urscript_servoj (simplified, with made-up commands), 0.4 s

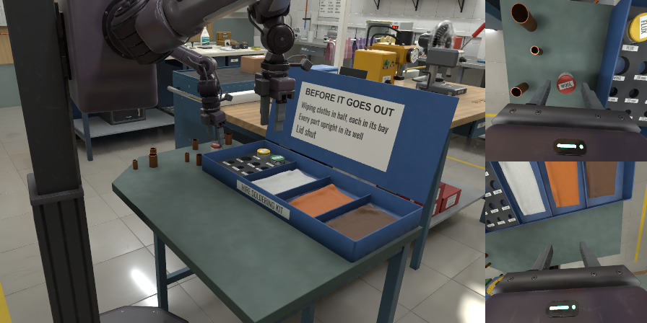R joints 127 49 -121 126 -75 18 163, 391 -193 282, -1 0 -100, 0 -100 0, 53. L joints 78 60 -105 97 -58 -16 133, 483 313 70, 17 2 -98, 14 -99 0, 60. Torso joints 789. Base. Camera -146 -984 562, 46 80 -37, 87 -49 3
right: servoj([2.2178, 0.8495, -2.1077, 2.1966, -1.3025, 0.3193, 2.8447])
right: rq_move(132)
left: servoj([1.3655, 1.0474, -1.8345, 1.7005, -1.0108, -0.2776, 2.3135])
left: rq_move(115)
set_torso([0.789])
set_base([0.000, 0.000, 0.0000])

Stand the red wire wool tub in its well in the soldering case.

left: servoj([1.3263, 1.0214, -1.8413, 1.6630, -0.9669, -0.2876, 2.2999])
set_base([0.000, 0.000, 0.0003])
